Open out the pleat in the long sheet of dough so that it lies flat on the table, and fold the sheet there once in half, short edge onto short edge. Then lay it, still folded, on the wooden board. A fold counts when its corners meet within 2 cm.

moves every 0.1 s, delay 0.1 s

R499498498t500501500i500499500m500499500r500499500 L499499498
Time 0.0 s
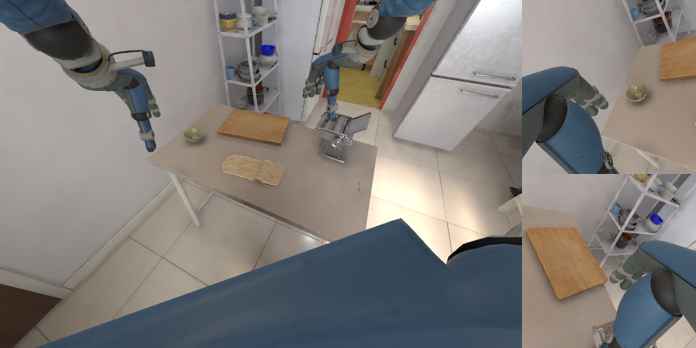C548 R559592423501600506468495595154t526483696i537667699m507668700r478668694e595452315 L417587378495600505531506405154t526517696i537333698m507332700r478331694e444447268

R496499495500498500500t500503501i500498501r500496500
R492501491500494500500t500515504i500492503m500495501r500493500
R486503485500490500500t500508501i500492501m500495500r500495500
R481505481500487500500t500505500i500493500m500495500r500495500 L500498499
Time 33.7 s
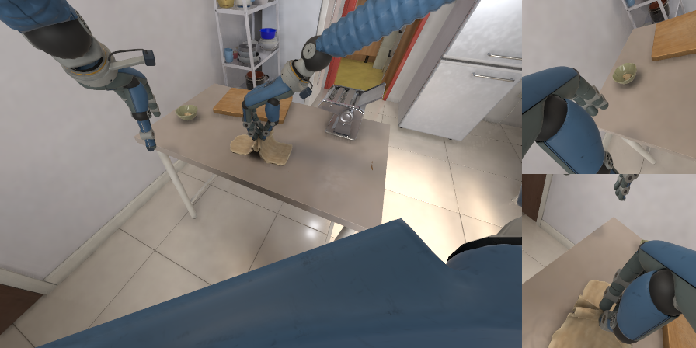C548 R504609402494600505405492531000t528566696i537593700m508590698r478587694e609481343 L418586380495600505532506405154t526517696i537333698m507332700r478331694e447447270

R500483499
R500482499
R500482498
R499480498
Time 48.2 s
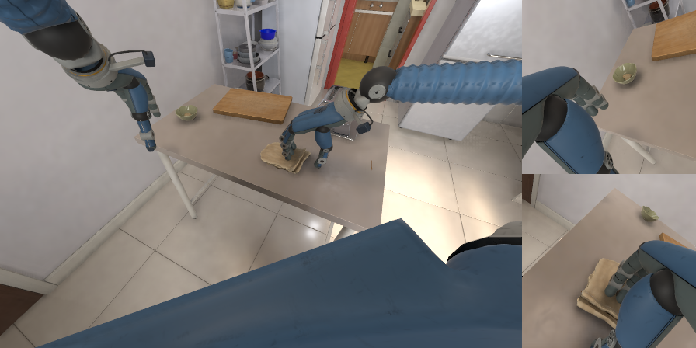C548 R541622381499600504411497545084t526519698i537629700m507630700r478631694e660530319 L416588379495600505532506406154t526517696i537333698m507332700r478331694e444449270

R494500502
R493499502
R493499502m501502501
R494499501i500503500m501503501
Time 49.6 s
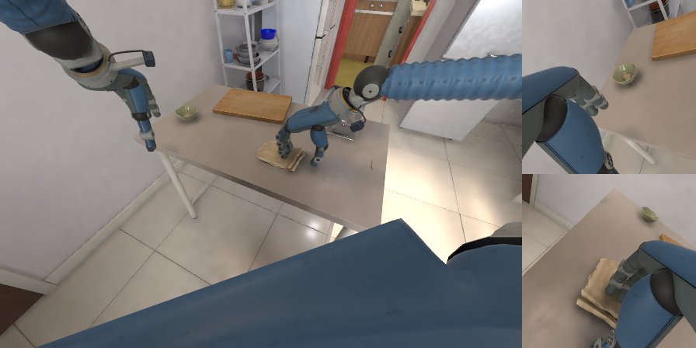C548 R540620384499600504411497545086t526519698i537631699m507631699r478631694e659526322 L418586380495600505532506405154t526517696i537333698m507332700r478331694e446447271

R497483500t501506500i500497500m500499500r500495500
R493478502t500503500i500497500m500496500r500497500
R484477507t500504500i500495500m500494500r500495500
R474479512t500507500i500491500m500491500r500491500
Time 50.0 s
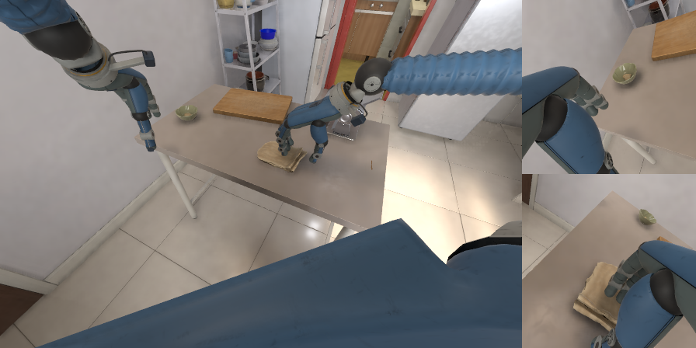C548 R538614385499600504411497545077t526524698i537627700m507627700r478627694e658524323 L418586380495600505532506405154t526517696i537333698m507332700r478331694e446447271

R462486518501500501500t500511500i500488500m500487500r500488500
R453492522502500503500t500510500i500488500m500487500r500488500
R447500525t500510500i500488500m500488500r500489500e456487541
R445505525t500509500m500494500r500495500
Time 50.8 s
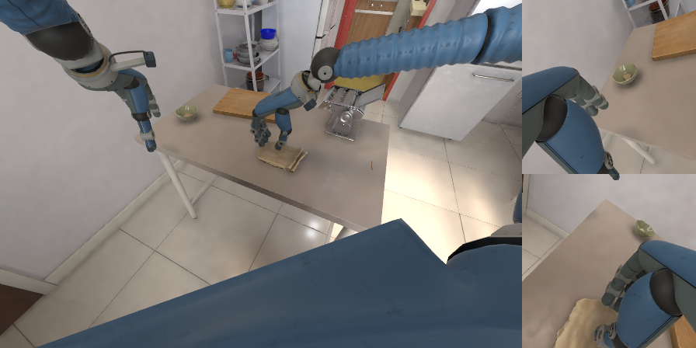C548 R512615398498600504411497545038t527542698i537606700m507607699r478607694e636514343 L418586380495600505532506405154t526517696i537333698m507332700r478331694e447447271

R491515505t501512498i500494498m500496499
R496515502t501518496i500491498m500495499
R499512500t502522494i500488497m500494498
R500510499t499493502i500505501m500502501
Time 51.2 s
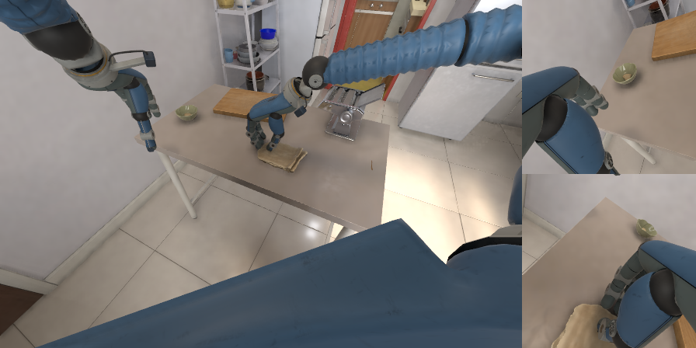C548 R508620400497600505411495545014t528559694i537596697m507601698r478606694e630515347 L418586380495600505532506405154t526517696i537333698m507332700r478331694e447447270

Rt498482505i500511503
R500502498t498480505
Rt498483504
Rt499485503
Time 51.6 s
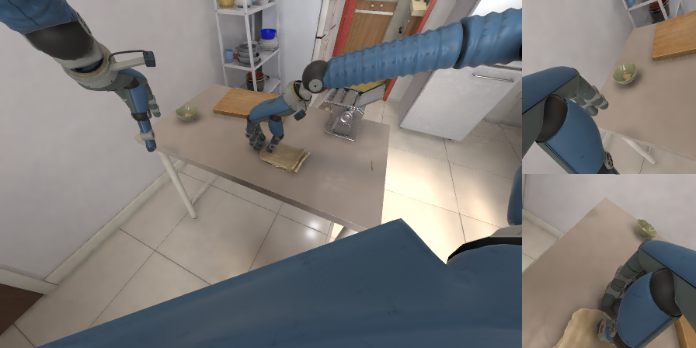C548 R508621400496600505411494545028t527551696i537605700m507604699r478606694e630516347 L418586380495600505532506405154t526517696i537333698m507332700r478331694e446447271

Rt499486503
R502503498t499487503
Rt499488502
Rt499489502
Rt500490502
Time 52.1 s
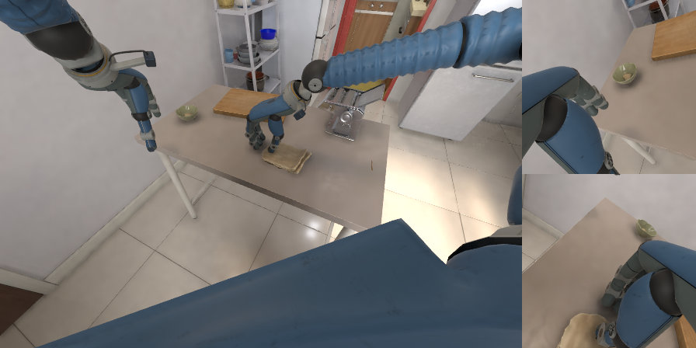C548 R508621400496600505411494545034t526544698i537605700m507604699r478606694e630515347 L418586380495600505532506405154t526517696i537333698m507332700r478331694e447447271

R502502498
R502498498e500505501
R503494498499500499500t500492501e499503501
R504491498499500498500t500494501
R506490497498500497500t500497500
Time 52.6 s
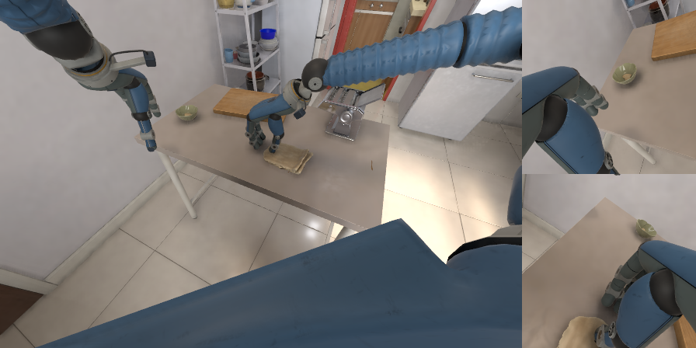C548 R508620400497600505411495545039t526540699i537605700m507604699r478606694e630515347 L418586380495600505532506405154t526517696i537333698m507332700r478331694e447447271

R510491496498500496500t500499500
R512495495498500496500t500505499
R512500495499500496500t500507499
R509504496t500507499
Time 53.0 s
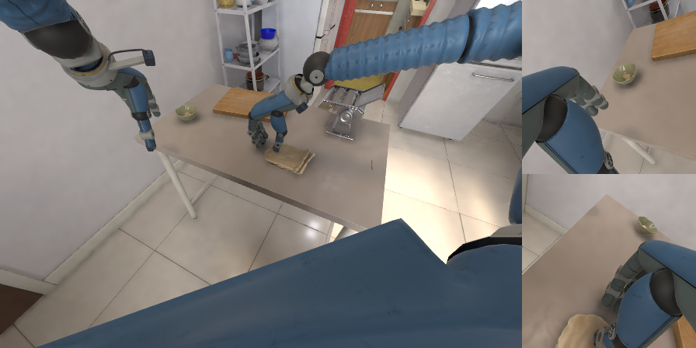C548 R511618399501600503411499545039t526539699i537605700m507604699r478606694e631514346 L418586380495600505532506405154t526517696i537333698m507332700r478331694e446447270

R505507497
R501507498
R499507498
R499505498
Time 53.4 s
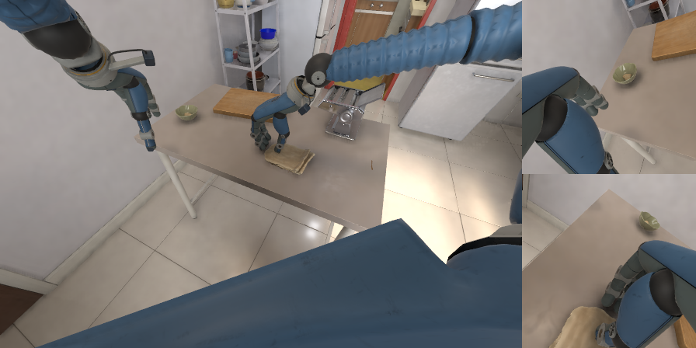C548 R513620399502600503411501545034t526544698i537605700m507604699r478606694e631514346 L418586380495600505532506405154t526517696i537333698m507332700r478331694e446447270

hold
R500501498500500500500
Rt501501499
hold
Rt502501500
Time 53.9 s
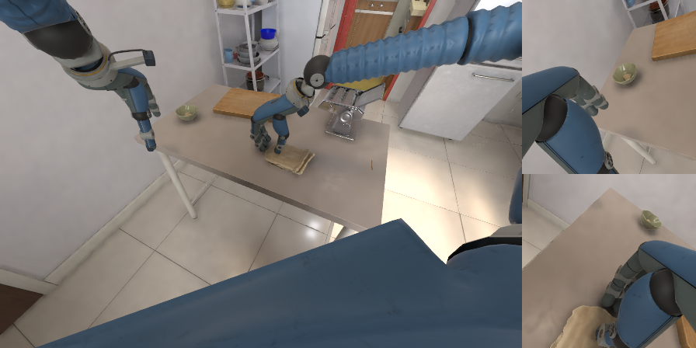C548 R513621399503600502411502545035t526544698i537605700m507604699r478606694e631514347 L418586380495600505532506405154t526517696i537333698m507332700r478331694e446447271

Rt502502500
R499501498
R499502499t501504500i500498500m500498500r500497500
R499502499500500500500t501507499i500497499m500499500r500494500
R499502499499500499500t501500500i500496500m500497500r500496500
Rt501506499i500497500m500499500r500496500
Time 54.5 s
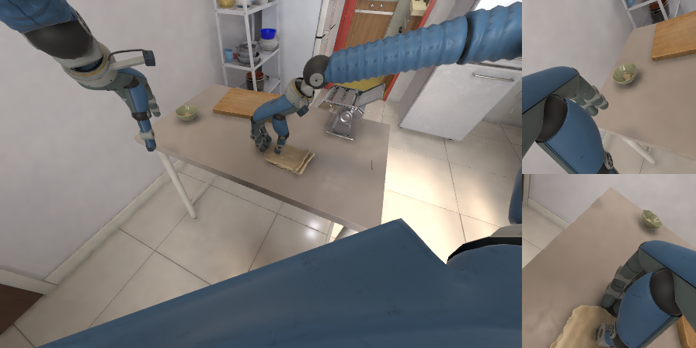C548 R513621399504600502411503545032t526545698i537602699m507603699r478601694e630514347 L418586380495600505532506405154t526517696i537333698m507332700r478331694e446447271

R499502499499500499500t502515496i500494498m500497499
R499502498499500499500t501500500i500497500m500496500r500497500
Ri500498501r500496500
R499501499500500498500m500497501
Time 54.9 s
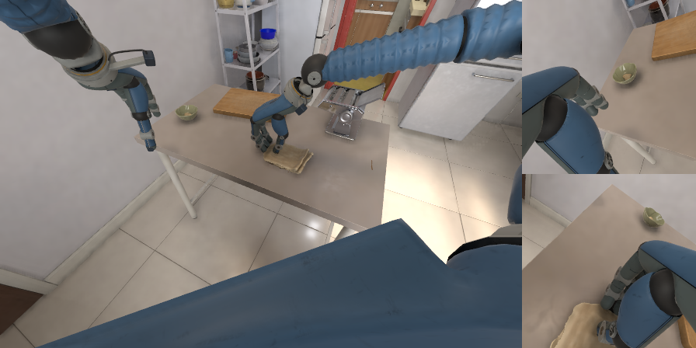C548 R513621399505600500411504545023t526549697i537598699m507599699r478599694e629513348 L418586380495600505532506405154t526517696i537333698m507332700r478331694e446447271

Ri500497501m500496501r500496500
R500502498499500498500i500497501m500496501
R501502498499500498500i500496500m500495500r500495500
R501503498499500497500t500502500i500498499m500499499r500495500
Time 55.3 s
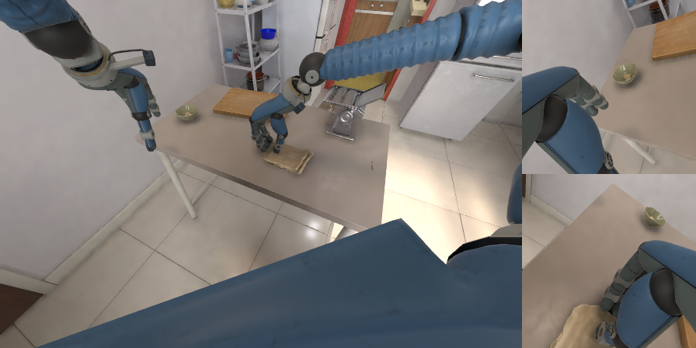C548 R513621399506600500411506545023t526546698i537594700m507595700r478594694e628513348 L418586380495600505532506405154t526517696i537333698m507332700r478331694e447447271

R501503498499500497500t501515497i500492497m500496498r500495500
R501502498499500497500t502526493i500487495m500493497
Rt503531490i500484494m501491496
Ri500487496r500498500
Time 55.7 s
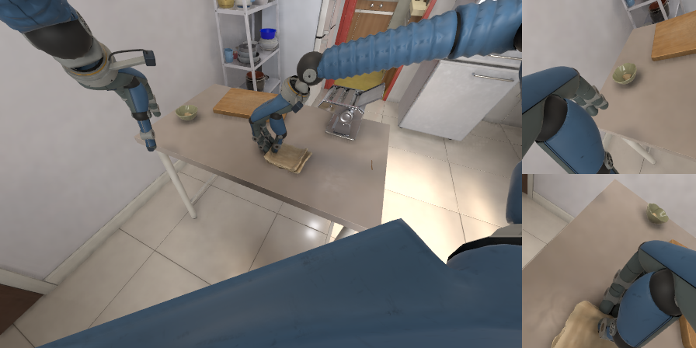C548 R513622399509600498411509545004t527558695i537586697m507590698r478589694e626512349 L418586380495600505532506405154t526517696i537333698m507332700r478331694e447447271

R499500499500500499500m500495498
Rt503520493r500498500
Rt503521493i499486495m500495499r500498500
Rt503522493i499485495r500497500
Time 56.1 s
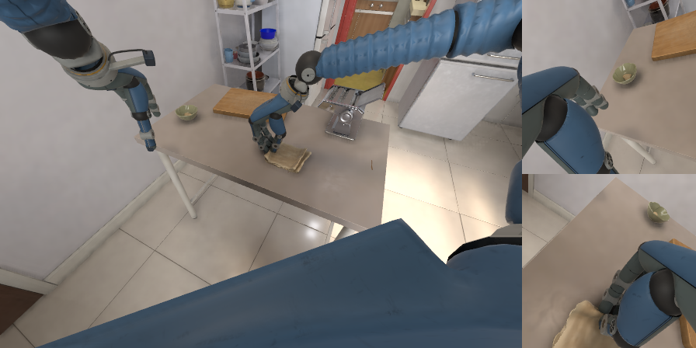C548 R513621399510599498411510545000t527560695i537586698m507586696r478587694e625512349 L418586380495600505532506405154t526517696i537333698m507332700r478331694e446447271

Rt503523492m500495499
Rt503524492i499484494m500494499r500497500
hold
Rt503525491i498483494m501494498r500498500
Rt503526491r500498500
Ri499482494m500494498
Rm500494498
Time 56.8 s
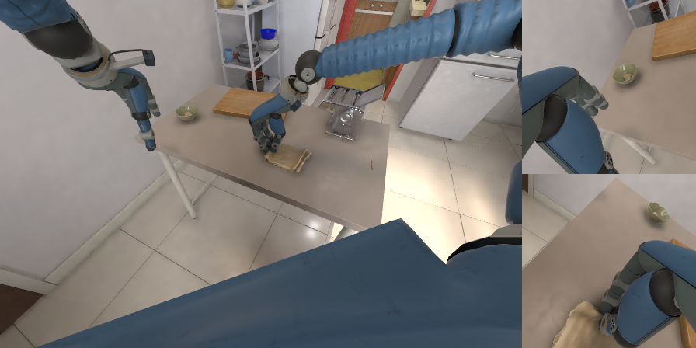C548 R513621399510599498411510545000t527560696i536585699m508583698r478582694e625511349 L418586380495600505532506405154t526517696i537333698m507332700r478331694e446447271

R500501498t503528490i499481493m500493498
R500500498m501493497
R500499498t503529489e499506503
Rt503530489i499481492m501493497
R500498499
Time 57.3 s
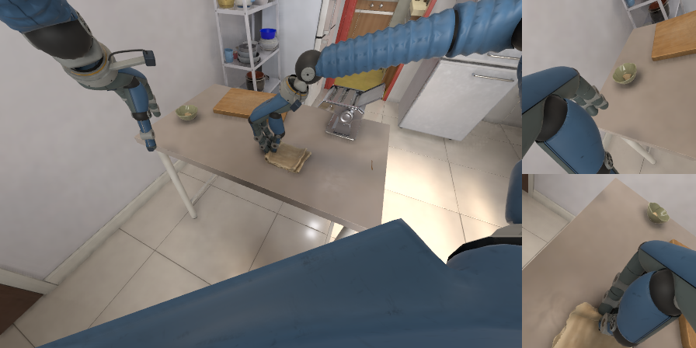C548 R513621399510599498411510545000t526560697i536584700m508582698r478581694e625512350 L418586380495600505532506405154t526517696i537333698m507332700r478331694e446446271

R500497499
R500496499
R500494499i500480493
R501492498
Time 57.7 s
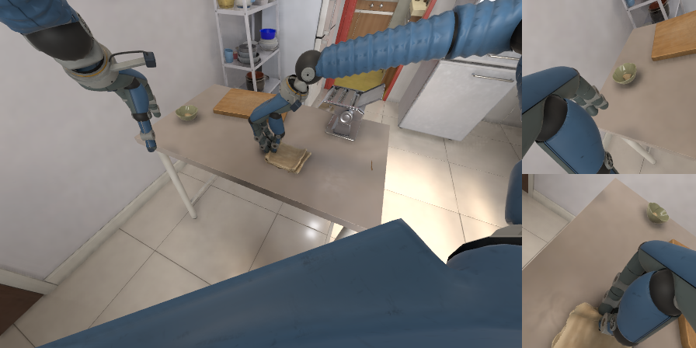C548 R513621399510599498411510545000t526560697i536584700m508582699r478581694e625513349 L418586380495600505532506405154t526517696i537333698m507332700r478331694e446447271

R502489498i499480492m500492497
R503486497t503531488i498480491m500492496
R504484497
R505482496i499479492m501492496
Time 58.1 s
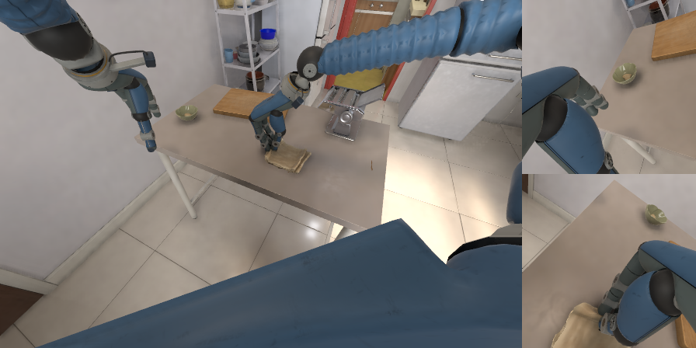C548 R514618398510599498411510545000t526560697i537583700m507581699r478581694e627511348 L418586380495600505532506405154t526517696i537333698m507332700r478331694e446447271

R506481495i499479492
R506483496
Rt504532488
hold
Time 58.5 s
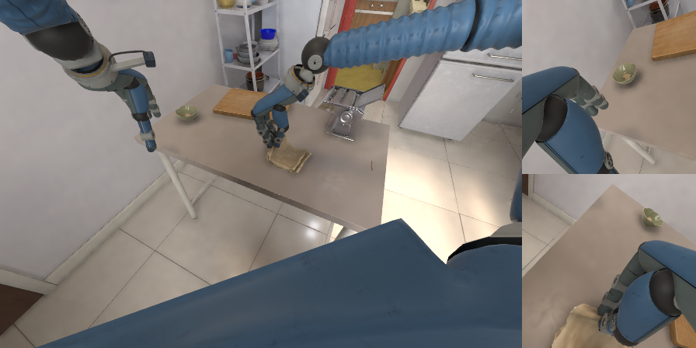C548 R516613397510600499411509545000t526560697i537582700m507581699r478581694e629510346 L418586380495600505532506405154t526517696i537333698m507332700r478331694e446447271

hold
hold
Rm501491496
Rt503526491i499482493m500493497
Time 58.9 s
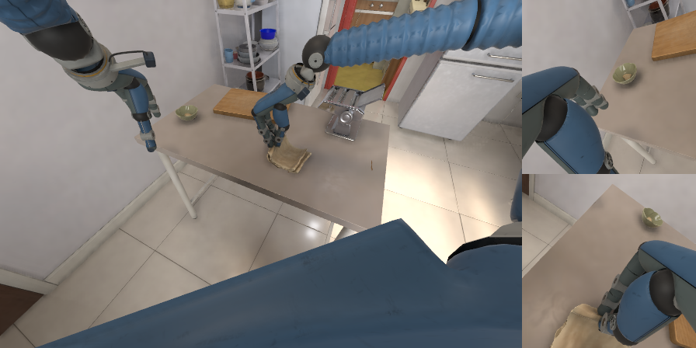C548 R516613397510599498411510545000t526560698i537583700m508581699r478581694e629509346 L418586380495600505532506405154t526517696i537333698m507332700r478331694e446447271

Rt502520494i499486495m500495498
Rt501514496i499490496m500496498
Rt501512497i499491497m500497499
Rt501510497i500492497
Rt501508498i500493498m500498499
Rt501507498
Rt500506498i499494498m501498499
hold
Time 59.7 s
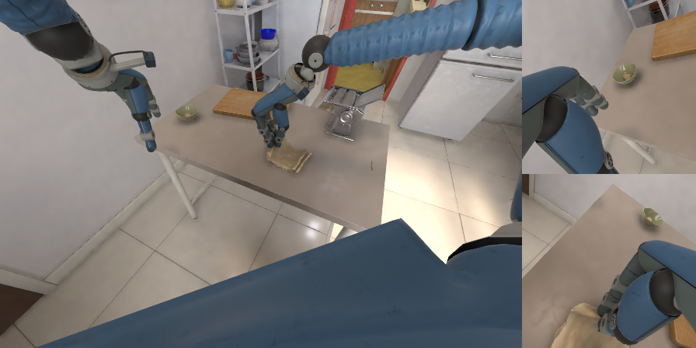C548 R516613397510599498411510545000t526558698i537582701m507581699r478581694e629509346 L418586380495600505532506405154t526517696i537333698m507332700r478331694e446447271

Rt500506499
Ri500495499m500499500
Rt501505499
R500497498t501511497i500492497m500497499
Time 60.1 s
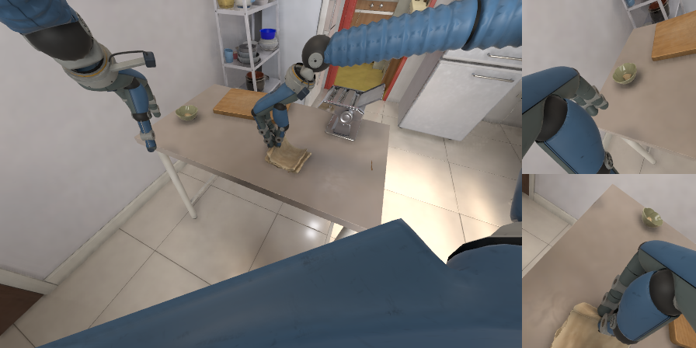C548 R516613397510599498411510545000t526558699i537583701m507581700r478581694e629509346 L418586380495600505532506405154t526517696i537333698m507332700r478331694e446447271

R500496498t502520493i499488495m500494497
R502493497t503530489i499483493m501492496
R505487496501500502500t503531489
R508481494501500503500e515505491
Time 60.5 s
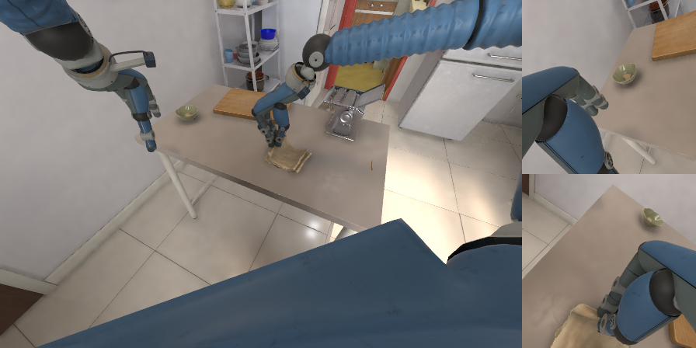C548 R516612397510599498411510545000t527558699i538579699m507579699r478581694e629509346 L418586380495600505532506405154t526517696i537333698m507332700r478331694e446447271

R512476492502500504500
R516473491502500504500
R519472489503500505500
R522470488503500505500
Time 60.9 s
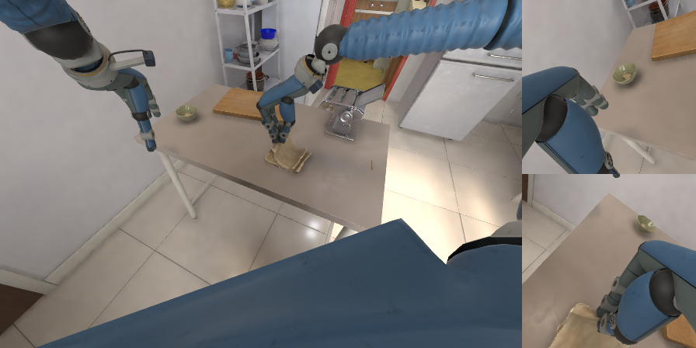C548 R520605395505600501411504545000t527558699i538579699m508579699r478581694e636510341 L418586380495600505532506405154t526517696i537333698m507332700r478331694e446447270

R525470485502500506500
R527469484502500506500
R530469483502500506500
R531470482503500507500
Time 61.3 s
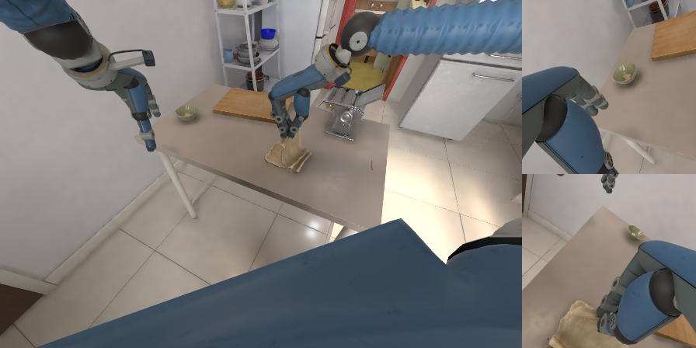C548 R527596391498600505411496545000t527558699i538579699m508579699r478581694e649513331 L418586380496600505532506405154t526517696i537333698m507332700r478331694e446447271

R532471482503500507500
R532473482503500507500
R532475482503500507500
R531476482503500507500
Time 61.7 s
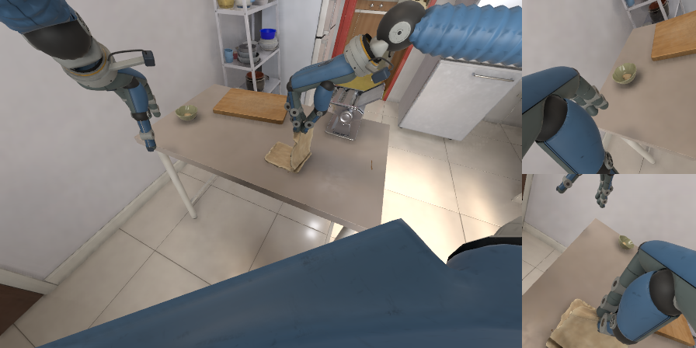C548 R537587386489599510412486545000t527558699i538579699m508579699r478581694e662521318 L418586380496600505532506405154t526517696i537333698m507332700r478331694e446447271

R529478482503500507500
R527479483502500506500
R525481484502499506500
R524482486502499505500
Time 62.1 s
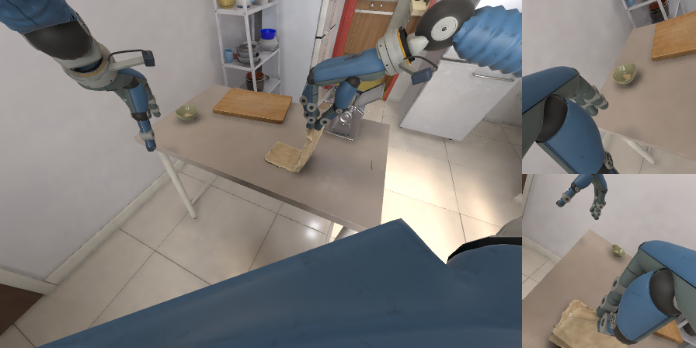C548 R544582380480597514413476544000t527558699i538579699m508579699r478581694e670535303 L416588379496600505532506405154t526517696i537333698m507332700r478331694e444449270

R523484487502499505500
R522485488502500505500
R519487490502500505500
R515490491501500504500
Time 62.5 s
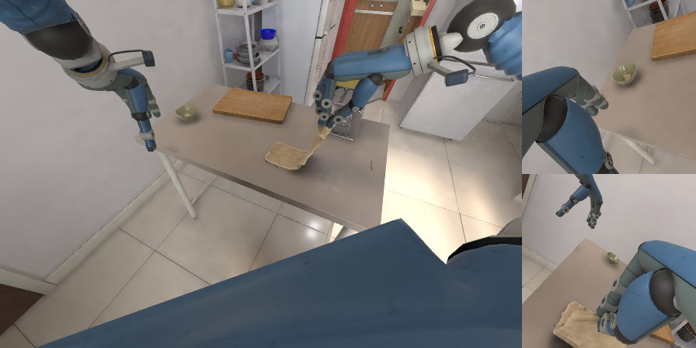C548 R551577377474595518415469542000t527558699i538579699m508579699r478581694e674545293 L415588379496600505532506406154t526517696i537333698m507332700r478331694e444449270

R511493494
R507494495
hold
R501497498500500500500m500493496
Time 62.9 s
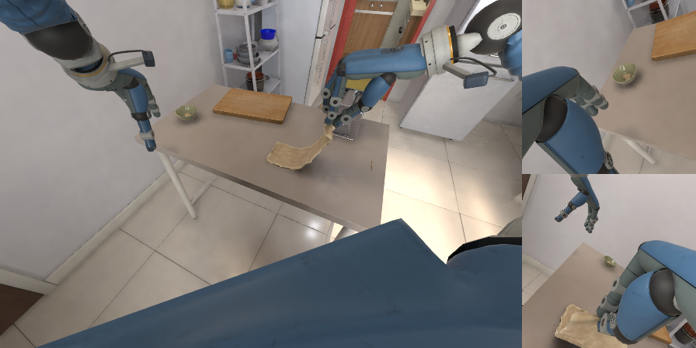C548 R554576375471594519416465542000t527558699i538579699m508579699r478581694e676551287 L415588379495600505532506406154t526517696i537333698m507332700r478331694e444449270

hold
R500498499500500500500
hold
hold
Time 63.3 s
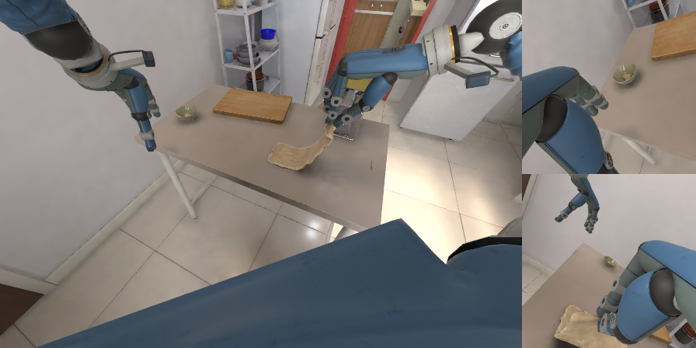C548 R554576375470594518416465542000t527558699i538579699m507579699r478581694e676552287 L415588379495600505532506406154t526517696i537333698m507332700r478331694e444449270

hold
R499500500500499499500
R498503501
R496507503499499497500
R494509504498500496500
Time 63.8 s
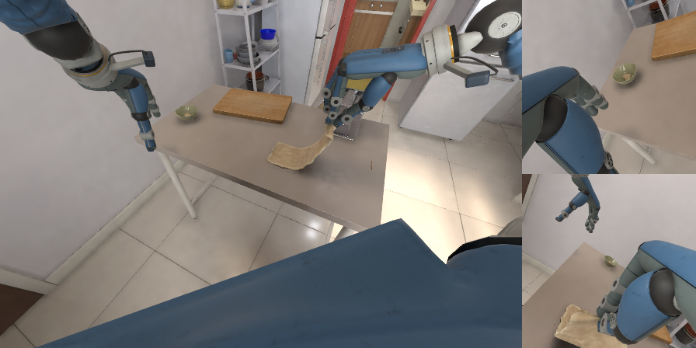C548 R554576376471594518416466542000t527558699i538579699m507579699r478581694e676551288 L415588379495600505532506406154t526517696i537333698m507332700r478331694e444449270

R491511505498500495500
R489512505498500494500
R486514505497500494500
R484514506497500494500
